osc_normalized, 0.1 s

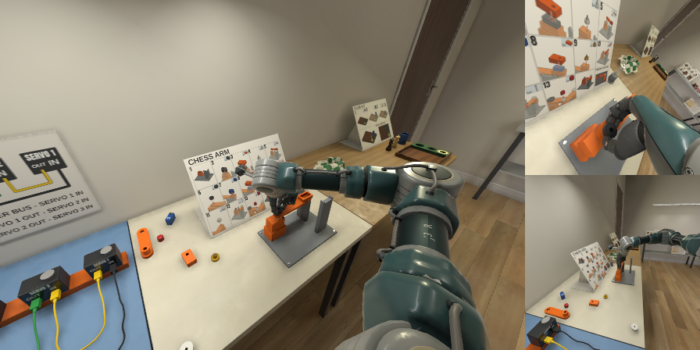R 443 -460 905, 0 1 -100, 22 -98 -1, 22, tips 15 28 124, 24 66 125, 6 66 125, -10 42 56, -22 42 51. Base. Head -44 33. Camera 116 -67 1372, 60 -58 -54, -70 -72 0

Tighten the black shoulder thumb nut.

[0.000, 0.000, 0.000, -0.003, -0.001, -0.300, 0.84, 0.000, 0.000, 0.000, 0.000, 0.000, 0.000, 0.000, 0.000, 0.000, 0.000, 0.000, 0.000, 0.000, 0.000, 0.000, 0.000, 0.000, 0.000, 0.000, 0.000]
